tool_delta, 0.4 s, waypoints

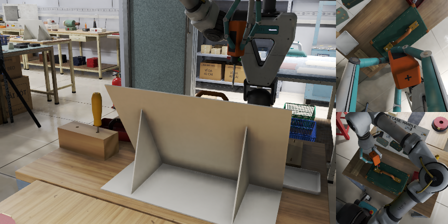R 232 116 983, -7 99 9, 7 -8 99, 31, tips 0 -11 195, 27 -13 194, -4 25 196. Camera 1222, 0 32 95, 100 -1 0

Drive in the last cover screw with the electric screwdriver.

R472486529500500500486t502517493i463507491m516469489
